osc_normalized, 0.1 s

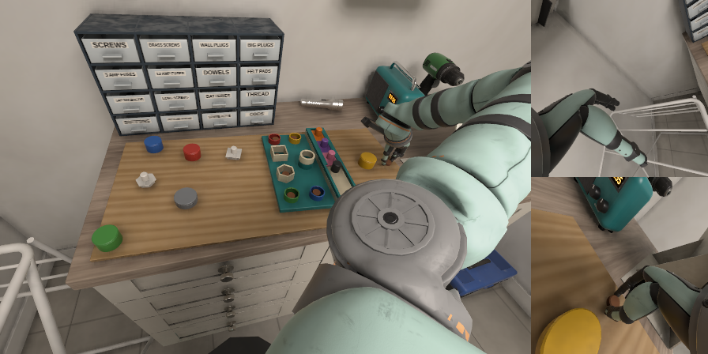R 114 -762 22, 0 0 -100, -40 -92 0, 11, tips 13 22 104, 13 55 106, 5 37 62. L 480 201 369, 0 0 -100, -100 0 0, 81, tips 13 10 103, 18 -89 104, 3 -90 105. Base. Head -52 42. Camera 93 -67 490, 39 -58 -71, -78 -62 7

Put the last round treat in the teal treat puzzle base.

[0.001, -0.001, 0.019, 0.000, 0.000, 0.000, 1.00, 0.000, 0.026, -0.008, 0.003, -0.020, -0.006, 0.000, -0.001, -0.010, 0.000, 0.000, 0.000, 0.000, 0.000, 0.000, -1.00, 0.000, 0.000, 0.000, 0.000, 0.000, 0.000, 0.000, 0.000, 0.000, 0.000, 0.000, 0.000, 0.000, 0.000]
